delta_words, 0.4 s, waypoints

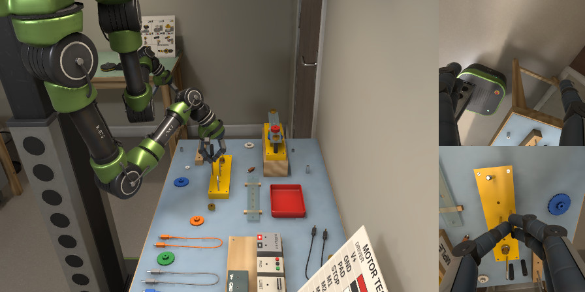R -65 729 1142, -5 100 2, -100 -5 7, 0, tips 0 -9 145, 12 4 145, -12 7 147. L -296 736 1673, -1 100 -1, 96 1 26, 126, tips 0 75 145, 12 -74 147, -12 -74 147. Base. Camera 851, -3 51 86, 100 5 0

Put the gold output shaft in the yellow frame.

R right 24 down 12 near 17 tipaway 0t500502499i500500500m500495498 L right 0 tipaway 0 B500500500
